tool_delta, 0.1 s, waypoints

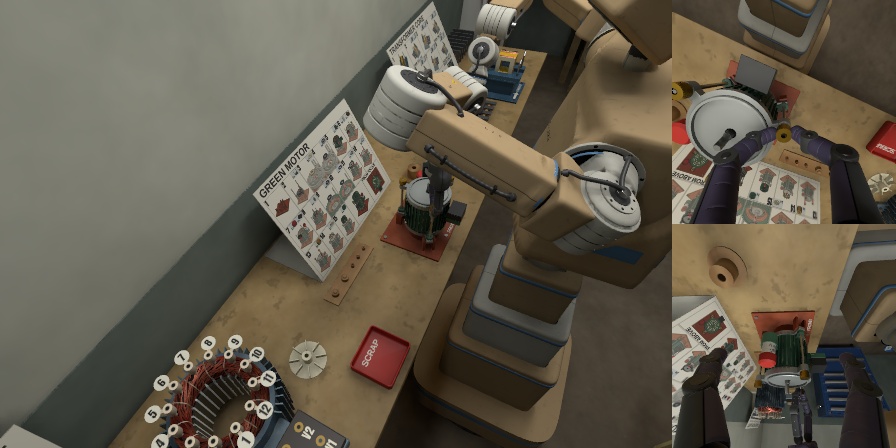R 255 682 845, -30 84 -45, 83 0 -56, 126, tips 0 -75 146, 0 74 147. L 173 690 631, 0 100 0, -6 0 -100, 12, tips 0 15 146, 0 -14 146. Base. Camera 862, -7 76 65, 100 9 0

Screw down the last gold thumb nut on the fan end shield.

R500500500500500500499t500500500i500499500 L500500499501500595488t500492497i500511496 B500500500
